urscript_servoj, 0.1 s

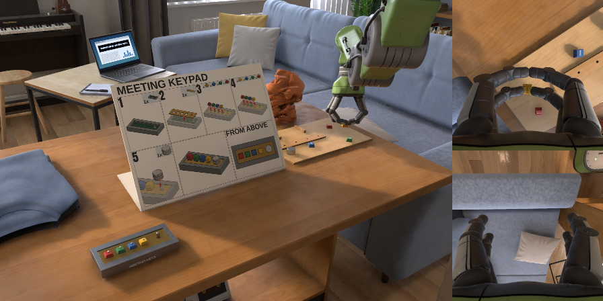R joints 60 66 -10 51 129 136 -21, 388 -735 207, 0 0 -100, 0 100 0, 126, tips 18 -74 147, 18 74 147, -18 74 147, -18 -74 147. L joints -39 31 17 47 122 148 35, 438 -102 59, -26 17 -95, 57 82 -1, 0, tips 18 7 130, 18 -5 130, -18 -13 131, -18 13 131. Torso joints 757. Base. Camera -363 841 574, 75 -48 -46, -53 -85 1
servoj([1.0519, 1.1523, -0.1813, 0.8883, 2.2573, 2.3650, -0.3655]) # right
rq_move(0) # right
set_thumb([0.018, -0.074, 0.147]) # right
set_index([0.018, 0.074, 0.147]) # right
set_middle([-0.018, 0.074, 0.147]) # right
set_ring([-0.018, -0.074, 0.147]) # right
servoj([-0.6764, 0.5347, 0.2897, 0.8274, 2.1361, 2.5767, 0.6026]) # left
rq_move(255) # left
set_thumb([0.018, 0.007, 0.130]) # left
set_index([0.018, -0.005, 0.130]) # left
set_middle([-0.018, -0.013, 0.131]) # left
set_ring([-0.018, 0.013, 0.131]) # left
set_torso([0.757])
set_base([0.000, 0.000, 0.0000])

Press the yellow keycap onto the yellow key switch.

servoj([1.0514, 1.1509, -0.1806, 0.8906, 2.2563, 2.3654, -0.3659]) # right
servoj([-0.6527, 0.2951, 0.5750, 0.8747, 1.9547, 2.7348, 0.2647]) # left
set_thumb([0.018, 0.005, 0.128]) # left
set_index([0.018, 0.001, 0.127]) # left
set_middle([-0.018, -0.007, 0.128]) # left
set_ring([-0.018, 0.007, 0.128]) # left
set_base([0.000, 0.000, -0.0001])
